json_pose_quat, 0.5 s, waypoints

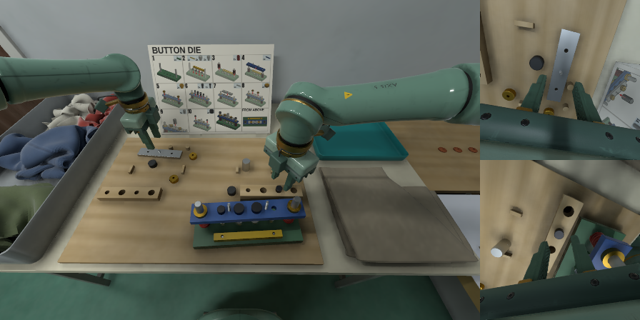R 439 -107 100, -1 0 -100, -81 -58 0, 34. L 602 273 83, 0 0 -100, 100 -9 0, 42. Base. Head 0 50. Camera 173 0 498, 64 0 -77, 0 -100 0
{"right": {"position": [0.439, -0.107, 0.100], "rotation": [0.001, 0.890, -0.456, -0.004], "gripper": 0.034}, "left": {"position": [0.602, 0.273, 0.083], "rotation": [0.000, -0.740, -0.673, -0.001], "gripper": 0.042}, "base": [0.000, 0.000, 0.000], "head": [-0.002, 0.874]}

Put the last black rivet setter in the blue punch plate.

{"right": {"position": [0.441, -0.107, 0.060], "rotation": [0.001, 0.879, -0.478, -0.002]}, "head": [-0.003, 0.874]}
